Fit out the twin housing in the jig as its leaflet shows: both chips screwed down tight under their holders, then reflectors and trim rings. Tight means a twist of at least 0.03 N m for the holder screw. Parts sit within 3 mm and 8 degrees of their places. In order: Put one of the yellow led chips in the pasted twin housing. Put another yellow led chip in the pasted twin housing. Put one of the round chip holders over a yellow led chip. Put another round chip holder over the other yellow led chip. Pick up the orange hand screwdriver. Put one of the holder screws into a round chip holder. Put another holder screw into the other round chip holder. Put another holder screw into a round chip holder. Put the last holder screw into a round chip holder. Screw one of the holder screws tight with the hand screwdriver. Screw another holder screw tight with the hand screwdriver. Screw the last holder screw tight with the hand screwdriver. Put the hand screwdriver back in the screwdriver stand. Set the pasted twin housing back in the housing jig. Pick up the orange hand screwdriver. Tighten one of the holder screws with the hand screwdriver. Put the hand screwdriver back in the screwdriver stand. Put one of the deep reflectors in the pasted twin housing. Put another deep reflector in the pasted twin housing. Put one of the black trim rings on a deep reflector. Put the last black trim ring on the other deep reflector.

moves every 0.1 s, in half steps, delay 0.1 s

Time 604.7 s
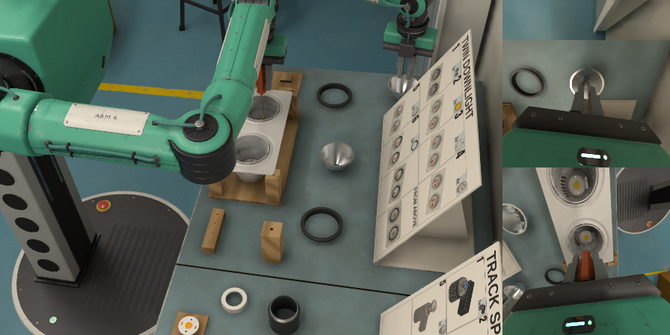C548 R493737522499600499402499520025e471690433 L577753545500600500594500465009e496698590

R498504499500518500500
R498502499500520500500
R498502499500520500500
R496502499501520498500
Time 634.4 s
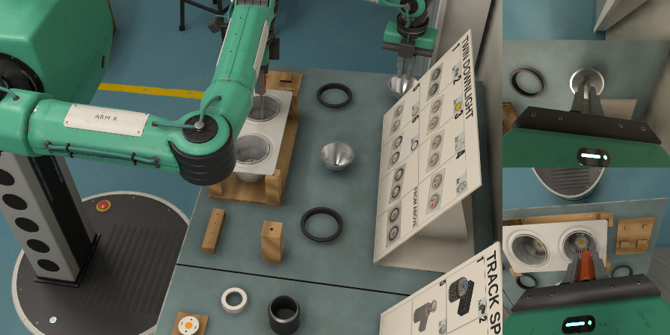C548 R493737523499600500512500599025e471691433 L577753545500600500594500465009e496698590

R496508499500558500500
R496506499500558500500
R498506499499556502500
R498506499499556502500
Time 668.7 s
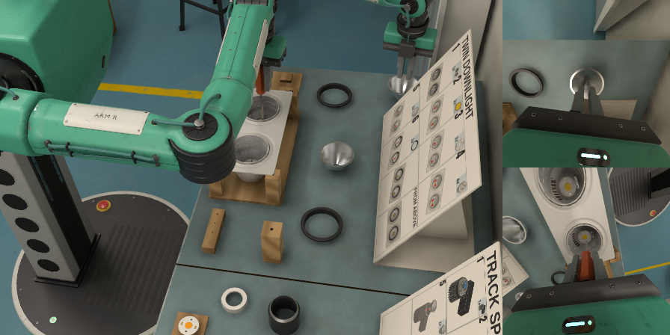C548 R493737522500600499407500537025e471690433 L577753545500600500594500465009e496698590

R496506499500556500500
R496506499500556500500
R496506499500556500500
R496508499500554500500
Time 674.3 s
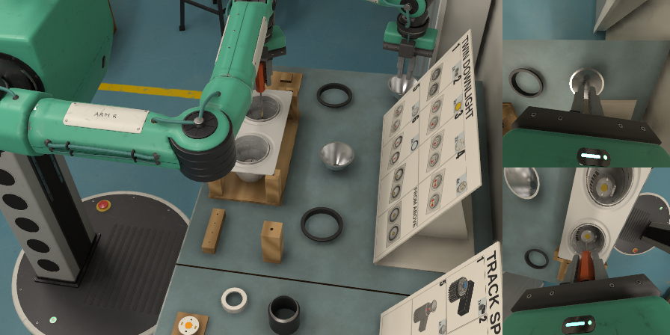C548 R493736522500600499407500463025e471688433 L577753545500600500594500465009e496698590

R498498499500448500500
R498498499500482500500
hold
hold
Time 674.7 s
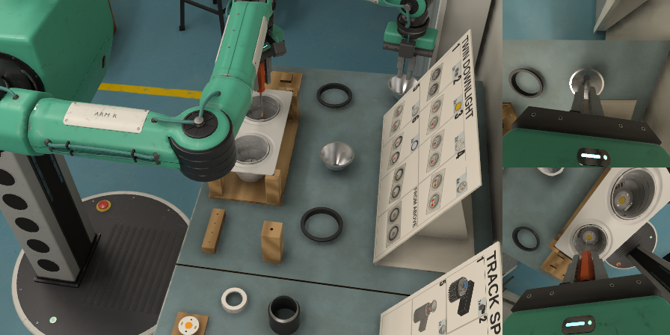C548 R493736523501600499423500436025e471688433 L578753545500600500594500465009e496698590

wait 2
R498502499
R498504499
R499504497
R499502497
R496502499
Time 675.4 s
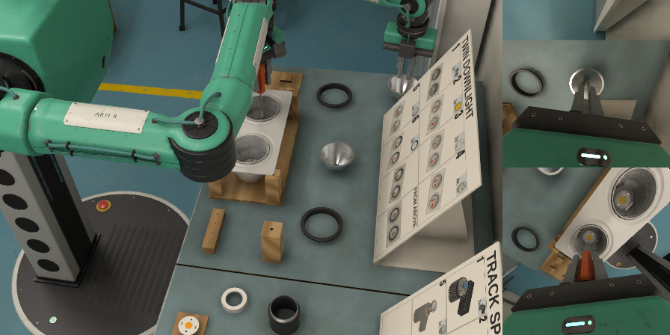C548 R493737523501600499423500436025e471689433 L578753545500600500594500465009e496698590

R496504499
R496504499
R498504499
hold
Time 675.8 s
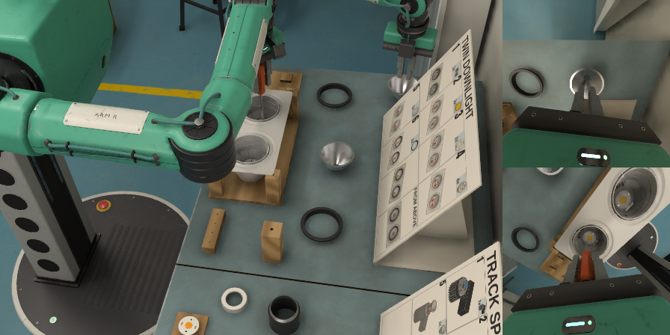C548 R493737522501600499423500436025e471689433 L577753545500600500594500465009e496698590

hold
hold
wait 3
R496506499
R497506497502510501500
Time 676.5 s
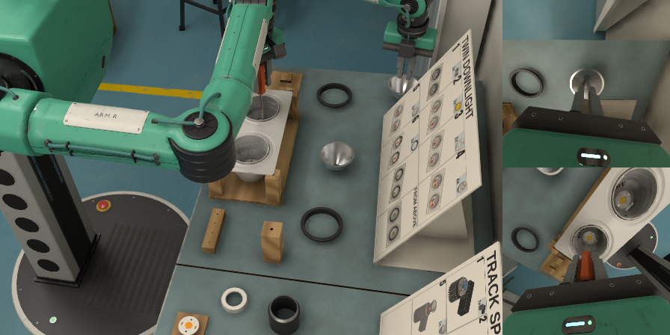C548 R493737522501600499423500436025e471689433 L577753545500600500594500465009e496698590

R497506497502532501500
R496506499500550500500
R498506499499554502500
R498506499499556502500
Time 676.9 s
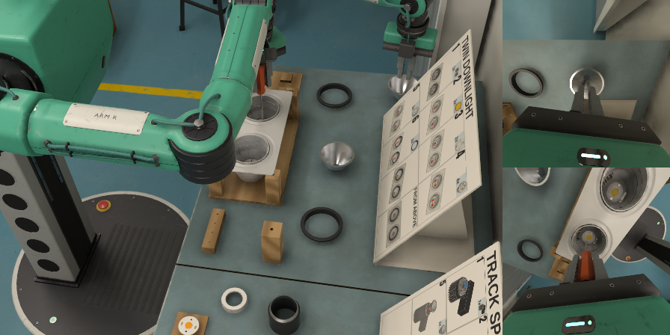C548 R493737522501600499410501457025e471689433 L577753545500600500594500465009e496698590

R496506500500556500500
R496506499500554500500
R496506500500554500500
R496506500500556500500
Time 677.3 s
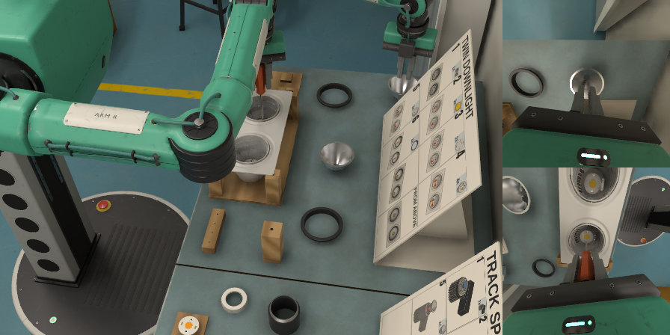C548 R493737522500600499400500495025e471689433 L577753545500600500594500465009e496698590

R496506499500556500500
R499506497501556503500
R499506497501554503500
R496506499500554500500
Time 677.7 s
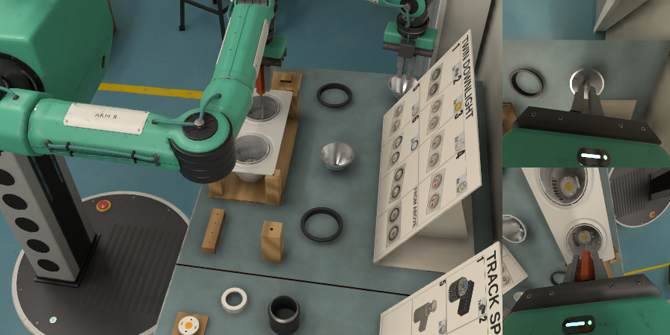C548 R493737522499600499406499535025e471690433 L577753545500600500594500465009e496698590

R498508499500556500500
R498506499500556500500
R496506499500554500500
R496506499500554500500
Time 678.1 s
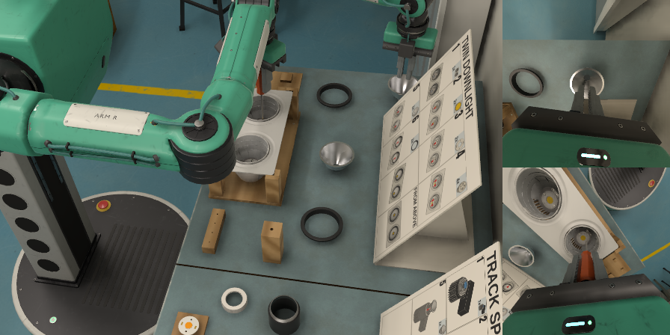C548 R493737522498600499428499569025e471690433 L577753545500600500594500465009e496698590

R496508499500556500500
R496508499500556500500
R496506499500556500500
R498506499499556502500
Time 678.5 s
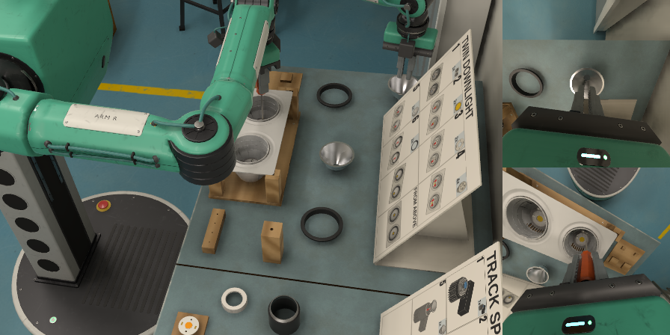C548 R493737522499600500460499592025e471690433 L577753545500600500594500465009e496698590

R498506499499556502500
R496508499500554500500
R498508499500554500500
R496506499500556500500
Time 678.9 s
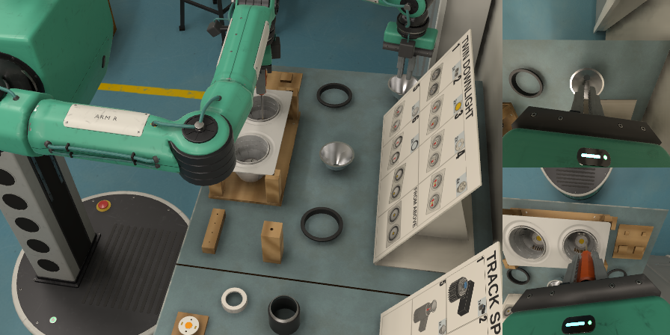C548 R493737522498600501499499600025e471690433 L577753545500600500594500465009e496698590

R496506499500556500500
R496506499500556500500
R498506499499556502500
R500508500499554502500
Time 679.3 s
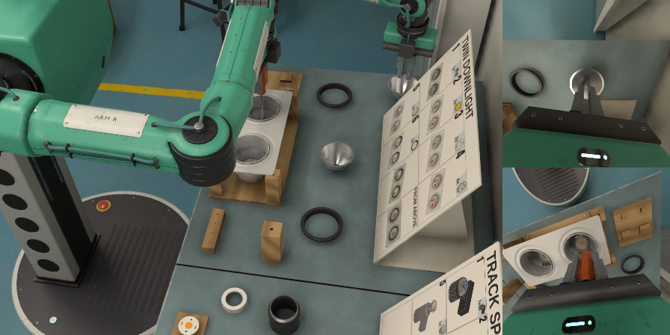C548 R493737522499600501539499592025e471690432 L577753545500600500594500465009e496698590

R496508499500554500500
R498506499500556500500
R496506499500556500500
R496502499500542500500
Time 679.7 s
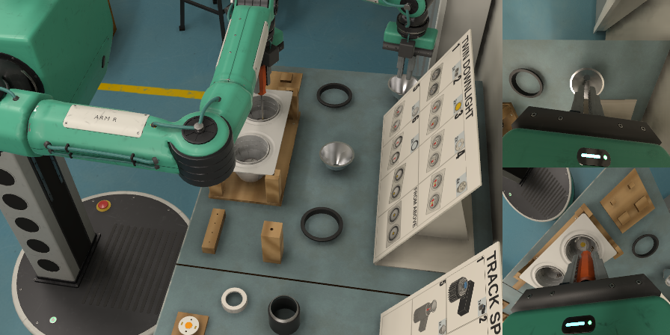C548 R493737523498600502571500570025e471690432 L577753545500600500594500465009e496698590

R496496499500518500500
R498496499499498502500
R496496499500492500500
R498496499500492500500
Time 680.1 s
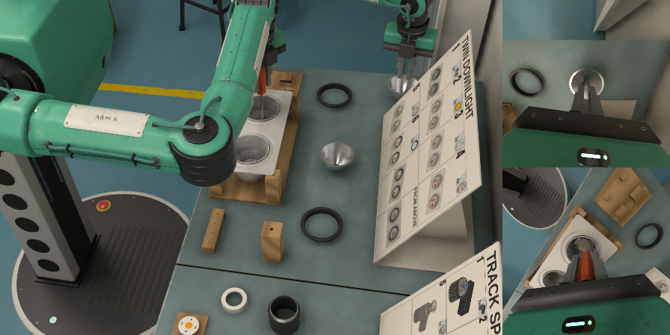C548 R493737523498600501578500563025e471690432 L578753545500600500594500465009e496698590

R499494497
R498494499
R498494499
R498494499
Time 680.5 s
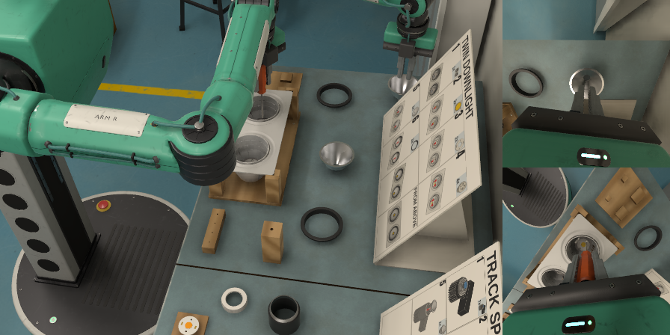C548 R493736523498600501576500564025e471690432 L578753545500600500594500465009e496698590

hold
hold
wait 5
R496498499501480498500
R496498499501446498500
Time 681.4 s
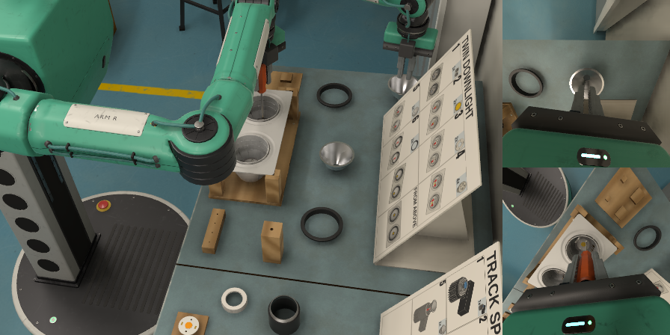C548 R493736523498600501576500564025e471690432 L578753545500600500594500465009e496698590

R498498499500422500500
R497498497500416500500
R498498499500414500500
R497498497503414499500
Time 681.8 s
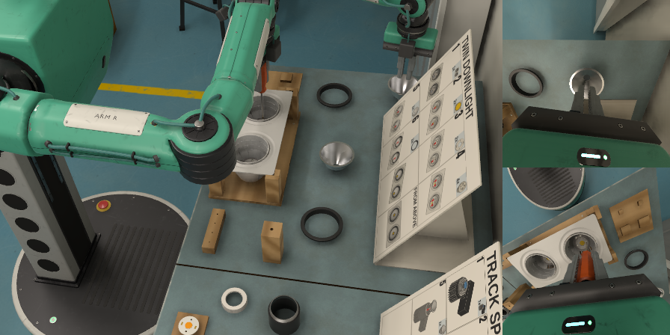C548 R493736523498600501537500593025e471690433 L578753545500600500594500465009e496698590

R497498497503414499500
R497498497501414498500
R499498497500414500500
R498498499500412500500
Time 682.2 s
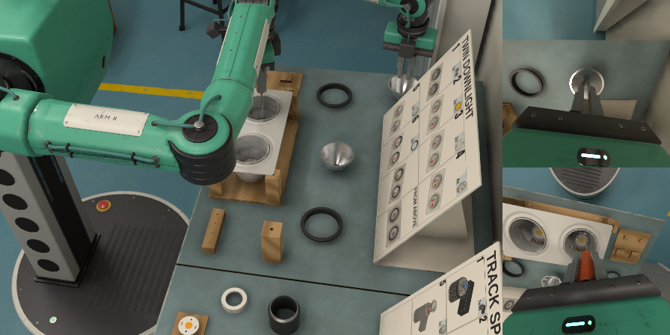C548 R493736522498600500474499597025e471689433 L577753545500600500594500465009e496698590

R500498500500412500500
R498498499501412498500
R496498499501414498500
R496498499501412498500
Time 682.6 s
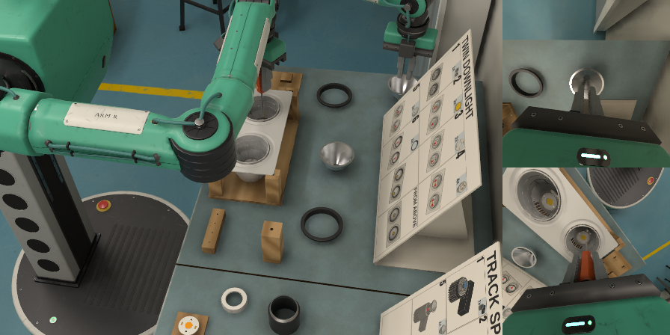C548 R493736522499600499422499562025e471689433 L578753545500600500594500465009e496698590

R498496499500412500500
R498498499500412500500
R498498499500412500500
R496498499500412500500
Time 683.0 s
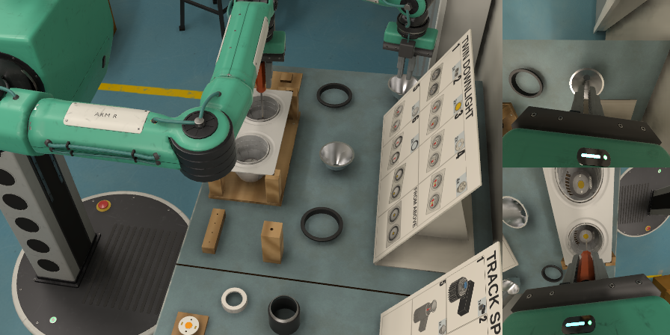C548 R493736522500600499400500503025e471689433 L578753545500600500594500465009e496698590

R498498499500414500500
R498498499500414500500
R499498497502432501500
R499498497502466501500
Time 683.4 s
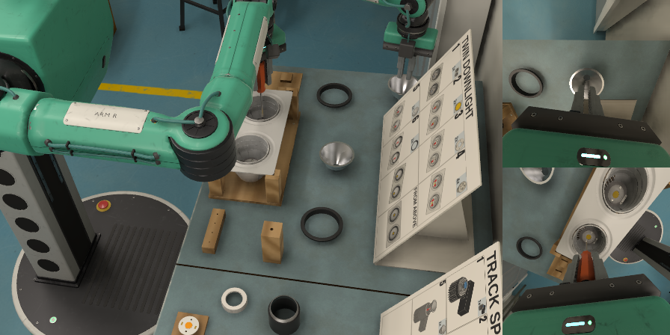C548 R493736522500600499418500442025e471688433 L577753545500600500594500465009e496698590

hold
hold
hold
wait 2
R496502499
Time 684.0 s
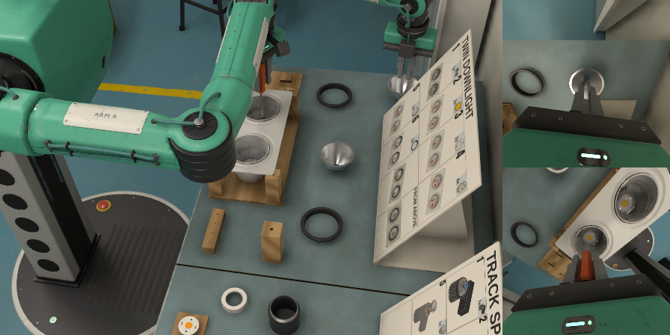C548 R493736522500600500428500431025e471689433 L578753545500600500594500465009e496698590

R498504499
R498504499
R498502499
R496502499
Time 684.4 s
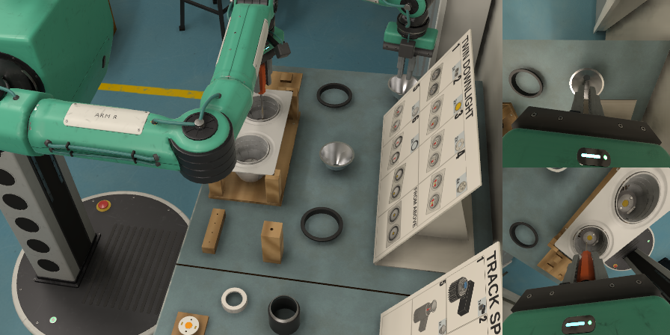C548 R493737522500600500428500431025e471689433 L578753545500600500594500465009e496698590

R499504497
R499504497
hold
hold
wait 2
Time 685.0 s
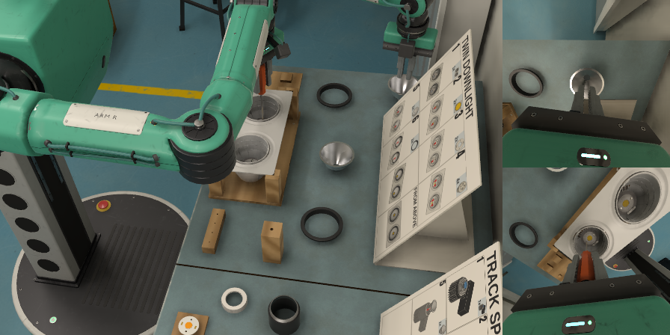C548 R494737522500600500428500431025e471689433 L577753545500600500594500465009e496698590

hold
R496504499
R496506499
hold
R496506499500512500500
R496506499500532500500
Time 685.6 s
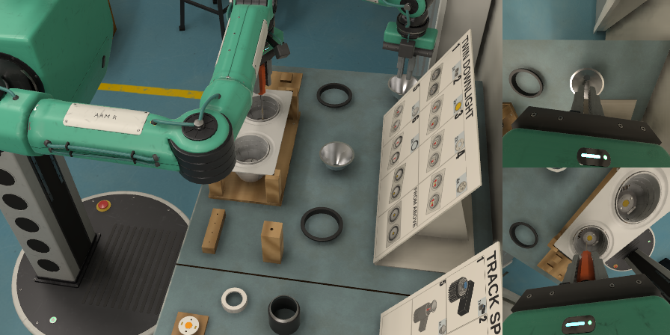C548 R493737522501600500427500431025e471689433 L577753545500600500594500465009e496698590

R496506499500548500500
R499506497500554500500
R501508498499556502500
R501506498499556502500
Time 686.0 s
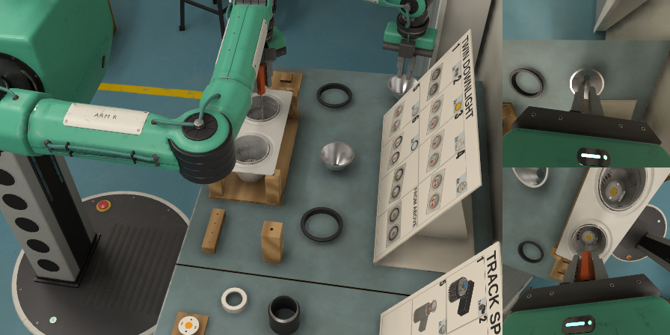C548 R493737522500600499409500459025e471689433 L577753545500600500594500465009e496698590

R499506497500556500500
R495506496501556498500
R496506500499556497500
R496506500498554499500
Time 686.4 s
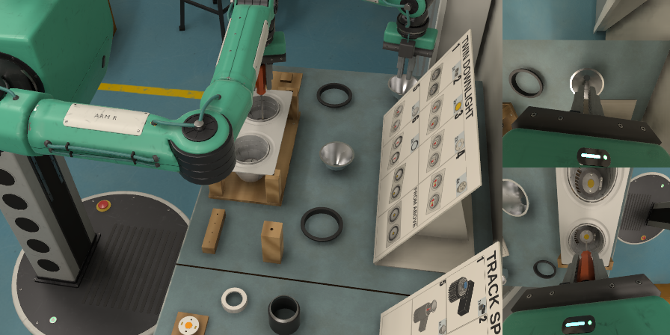C548 R493737522500600500400500499025e471690433 L577753545500600500594500465009e496698590

R498506499499556502500
R497508497502556501500
R498506499500548500500
R498506499500532500500
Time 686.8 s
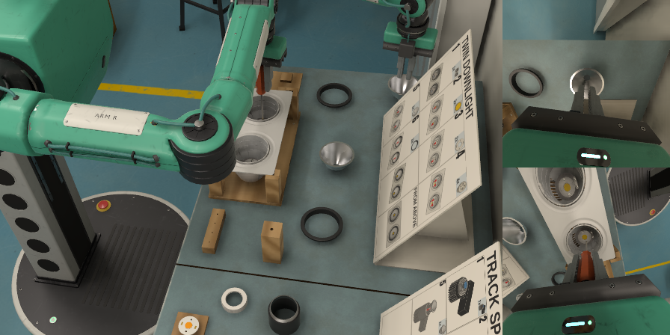C548 R493737522499600499407500537025e471690433 L577753545500600500594500465009e496698590

R498506499500522500500
R498508499500520500500
R499508497500520500500
R496506499500520500500
